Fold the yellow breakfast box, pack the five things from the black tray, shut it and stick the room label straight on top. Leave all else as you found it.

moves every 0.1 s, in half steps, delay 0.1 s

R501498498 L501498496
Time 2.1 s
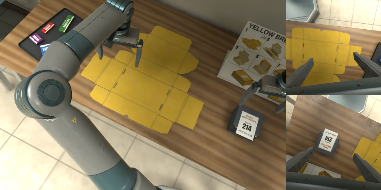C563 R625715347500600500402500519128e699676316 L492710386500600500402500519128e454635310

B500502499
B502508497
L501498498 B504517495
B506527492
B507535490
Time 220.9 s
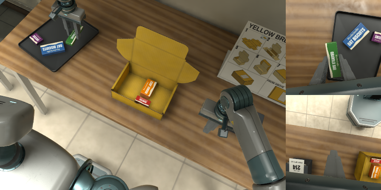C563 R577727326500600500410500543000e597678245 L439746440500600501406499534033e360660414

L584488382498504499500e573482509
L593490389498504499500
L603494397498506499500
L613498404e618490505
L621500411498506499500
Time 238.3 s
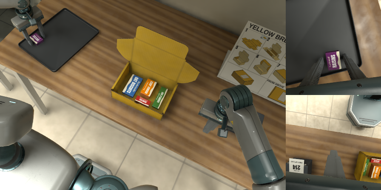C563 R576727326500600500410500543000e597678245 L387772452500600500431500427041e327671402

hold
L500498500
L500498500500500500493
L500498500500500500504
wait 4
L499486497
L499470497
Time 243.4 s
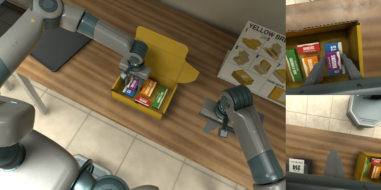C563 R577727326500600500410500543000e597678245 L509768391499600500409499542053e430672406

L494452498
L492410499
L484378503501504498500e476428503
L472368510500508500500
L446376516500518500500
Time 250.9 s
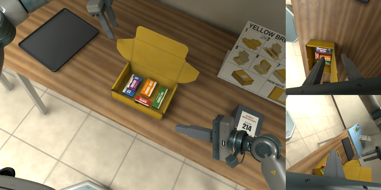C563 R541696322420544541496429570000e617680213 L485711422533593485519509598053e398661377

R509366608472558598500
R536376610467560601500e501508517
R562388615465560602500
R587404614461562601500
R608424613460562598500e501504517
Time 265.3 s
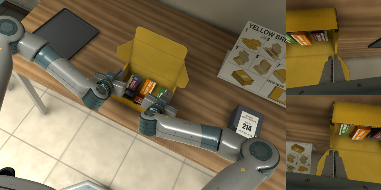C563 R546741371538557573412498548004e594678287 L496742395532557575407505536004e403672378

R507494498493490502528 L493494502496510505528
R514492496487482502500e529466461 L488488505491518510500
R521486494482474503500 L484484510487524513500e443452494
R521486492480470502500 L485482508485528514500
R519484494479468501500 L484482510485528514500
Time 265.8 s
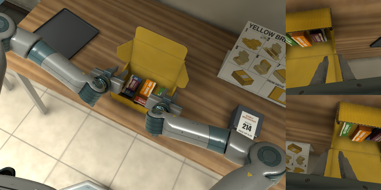C563 R549740371530563572408500538032e598673281 L494741396536563569411501546032e396667378

R518484495479468501500 L484482512484530516500
R518484495478468503500 L482482511484530516500
R521484494478470503500 L481480513484530516500
R521484492478470503500 L482480511483528513500
R521484492479470501500e512452462 L482482509483528513500
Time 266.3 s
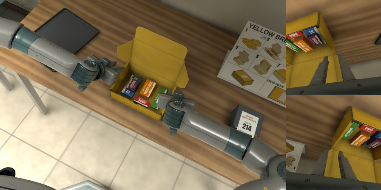C563 R553738370515573566402503518032e604664271 L491738399541573554422498562032e385658375

R521484492479468501500 L480484510483528513500e470452484
R519482494479468501500 L480486510484530516500
R521482494478468503500 L482482511484530516500
R521482492478470503500 L482484511484528516500
R521484494480470504500 L484482512485528514500
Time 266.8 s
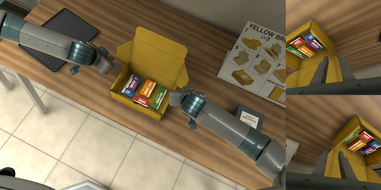C563 R557735369501583556400503497032e605655265 L487735401542583538435498576032e380649372

R520482496480470504500 L485480514483528513500
R518486502478470503500 L490478518483528513500
R517484512478470503500 L497480522483528513500
R510486535479474506500 L520480530483524513500
R502490553481480506500 L539482536482518511500
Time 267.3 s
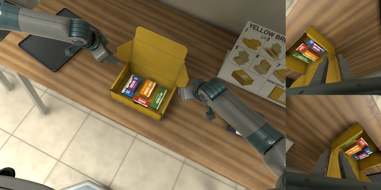C563 R561733370489590543403499477032e604653266 L486732405539590521450501586032e381646372

R497492549487488506500 L539488529
R496496532 L526492517
R496496511497498501500
hold
hold
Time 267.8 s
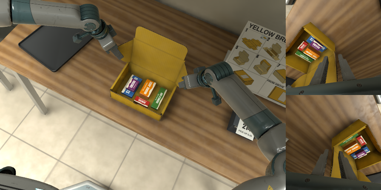C563 R561732377484592537404494472032e600655273 L491731409537592514454505588032e387647373

hold
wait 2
R498498499 L499500497
R498498499 L499500497
L498500499
hold
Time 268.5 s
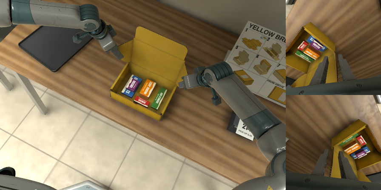C563 R561732377484592537404495472032e600655273 L491731409537592514454505588032e388648373

hold
hold
hold
R499498497500500500468 L499498497500500500468
hold
hold
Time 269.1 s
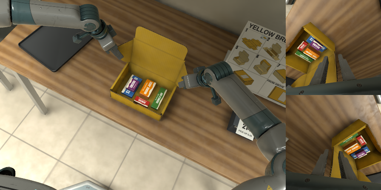C563 R561732377484592537404495472014e600655273 L491731409537592514454505588032e388648373

hold
R499498497
hold
hold
hold
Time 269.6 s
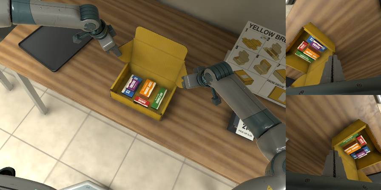C563 R561732377484592537404494473002e600655273 L491731409537592514454505588002e388648373

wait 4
R497496497 L499496497
hold
hold
hold
R492496498501512498500e491486510 L502496492500490500500e516486497
R487496496499524497500 L506498487502478501500
R480494496499534496500 L510498482501468503500
R477494494499538496500 L511498480501464503500
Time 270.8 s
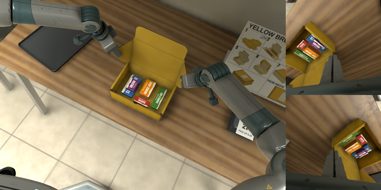C563 R559732377489592538402495482002e599651274 L492731408535592517446505584002e390644372

R476494496499540497500 L513496479501462503500
R477496499499540497500e469468532 L512496481501462503500
R477494499499540497500 L514496482501462504500
R475494500499540497500 L516496484501462503500
R475494500499542497500 L515498486501462503500
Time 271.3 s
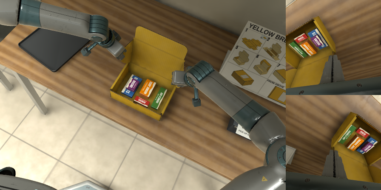C563 R555732377501592538401497510002e594645279 L495731405527593526426503567002e398638371

R474496502499542496500 L515498486501462503500
R475498500501540496500 L513500485504462501500e552492496
R475500500506540494500 L513502485508462501500e547502498
R476502496511538493500 L512504481514464496500
R477504493516534490500e465482529 L509508478517466493500
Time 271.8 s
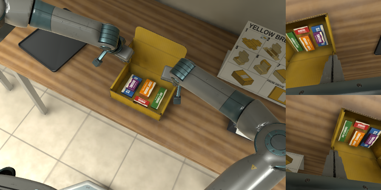C563 R551732377515591538407500537002e586640286 L497731403519592536411501546002e407635369

R480508485523526488500 L504514474522474490500
R481512479527518488500 L497520472527482488500e517518507
R483518474532510485500 L493524470532490485500e501542517
R484520472535506484500 L488528471535496484500
R485522474537502483500 L488530473537498483500
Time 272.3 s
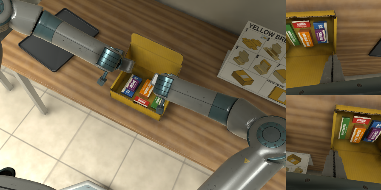C563 R548735374528581551412500548002e584640288 L497734398522581554406502535002e409638371

R487524477537502483500 L487530475537498485500
R488526479537500483500e507570525 L488532477537498485500
R489528482539500483500e510592526 L490534480539498483500e522586524
R491530482539500483500 L491536482539500483500e519606527
R490530484539500483500e508614526 L492534485539500483500
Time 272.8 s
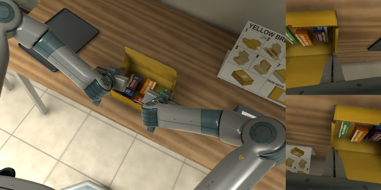C563 R546741370537562569412499548002e585653292 L496740394531562572407504536002e411651375

R492530487537500483500e508622521 L492534487537498483500e516620522
R492528487535500484500 L494532487535498484500e513622517
R493520489526500490500 L495524490525498489500
hold
hold
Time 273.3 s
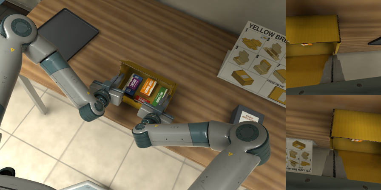C563 R545746369542543580412497548002e585671296 L495745392536543583407506537002e413670378

hold
hold
hold
L497500497499498502540
L496498494500498500540
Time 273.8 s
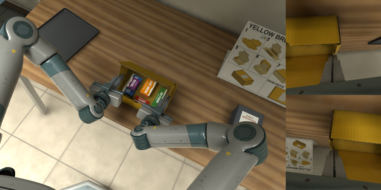C563 R545746368543542580412497548002e585671297 L495746392536543583407506537014e413671378

L492492485500500500540
L486484470502500501524
L477470448501506504500
L470460429497512510500e490466497
L469452433494520517500
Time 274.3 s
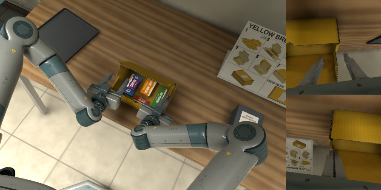C563 R545746368542542580412497548002e585671297 L492743385537543582408505539066e413670378

L471450446492528525500
L474452462491534529500
L478452472490538532500e405422488
L478454478490540532500
L481454481488540532500
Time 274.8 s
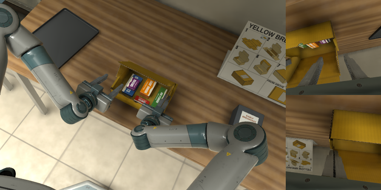C563 R545746368542542580412497548002e585672297 L487734378544555571419491557066e400655376

L483454480488542532500
L485454481488540532500
L490452480488540532500e433410459
L494448481488540532500e441420460
L499444483488540532500
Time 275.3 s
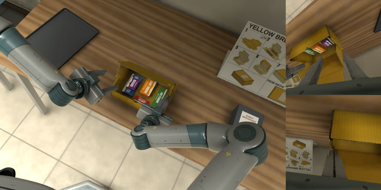C563 R545746368542542580412497548002e585672296 L484726375547569556437482576066e387641371

L504440487488540532500e465428459
L510438489488540530500e478436463
L516436488490540530500
L520436490490540530500
L525436489490542532500
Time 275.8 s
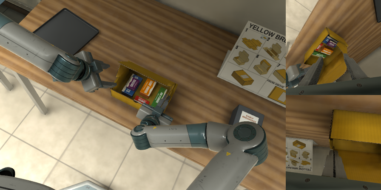C563 R545746368542542580412497548002e585671297 L486714373543583536467477591066e381624362

L528438492488542532500
L533440496488540532500
L539446498488540532500
L547452503488540532500
L557460506488542532500
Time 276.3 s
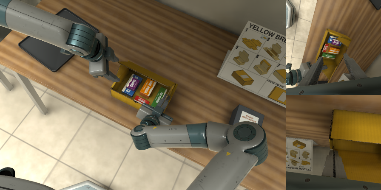C563 R545746368542542580412497548002e585671297 L492704373531593520497480598066e390617359

L568466511488542532500
L583476516490542532500
L594488522490540532500
L602500529490540530500e673546506
L602514535490540530500
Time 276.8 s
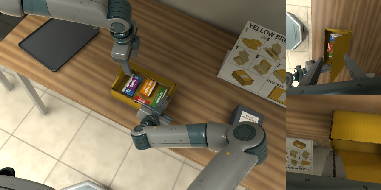C563 R545746368542542580412497548002e585671297 L508699377513599506527491596066e415622362

L590540542491534527500
L572562542493528521500
L546558534
L523538520500510506500
hold
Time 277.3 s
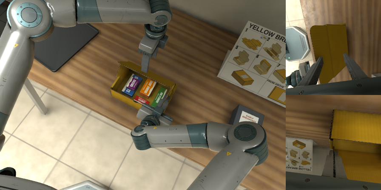C563 R545746368542542580412497548002e585671297 L522708384500600499544501590066e439634361

hold
hold
hold
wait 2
L492502493
L488506486e493496502
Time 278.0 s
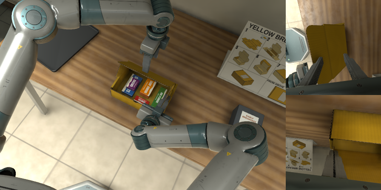C563 R545746368542542580412497548002e585671297 L522709385500600500545500590066e440635361

L485514481
L485520476
L485526476
L488530479
L487534481
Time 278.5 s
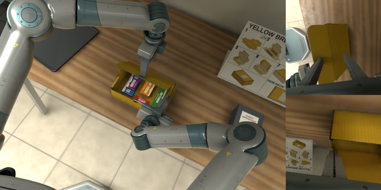C563 R545746368542542580412497548002e585672297 L520712381500600500544500590066e437633362

L488536484500500500500
L488540486
L489542488e498516508
L490542491
L494538494
